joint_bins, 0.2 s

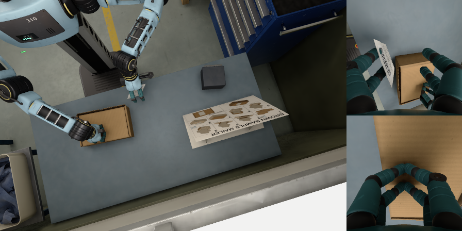R joints 70 -15 -68 33 -125 87 50, 553 62 99, 4 -1 -100, -100 7 -4, 0, tips 18 -3 130, 19 6 130, -19 5 130, -19 -4 130. L joints 89 86 -92 130 76 -73 -138, 426 312 198, 31 -3 -95, 95 -7 31, 65, tips 18 37 131, 19 -44 130, -19 -37 131, -19 37 131. Torso joints 738. Base. Camera 685 408 1110, -12 4 -99, 28 96 0

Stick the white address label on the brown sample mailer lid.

128 128 128 128 128 128 128 0 128 128 128 128 128 128 128 128 128 128 128 128 127 131 130 124 133 126 120 148 128 128 128 128 129 129 128 128 128 128 128 128 128 128 128 128
